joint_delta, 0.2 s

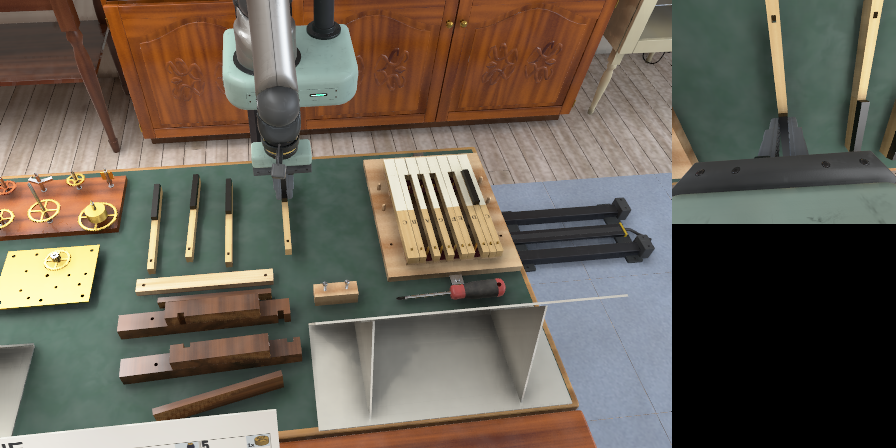R joints -1 28 1 125 -1 27 3, 450 14 56, 0 0 -100, 0 -100 0, 11. Torso joints 495. Base. Camera 1243 6 891, -64 9 -76, 12 99 2

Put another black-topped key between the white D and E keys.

R484459502490502552515489
